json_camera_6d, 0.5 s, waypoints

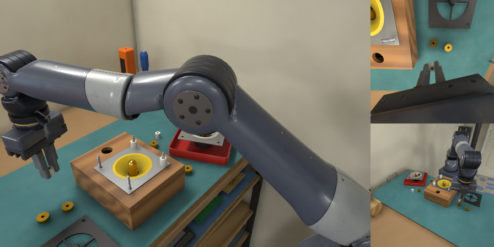R -299 101 602, 0 85 53, -37 49 -79, 15. Camera 511, 0 -85 -53
{"arm": {"position": [-0.299, 0.101, 0.602], "rotation": [0.927, 0.193, -0.321, -0.374, 0.489, -0.788], "gripper": 0.015}}

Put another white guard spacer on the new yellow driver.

{"arm": {"position": [-0.248, 0.050, 0.588], "rotation": [0.928, 0.193, -0.320, -0.374, 0.489, -0.788], "gripper": 0.000}}
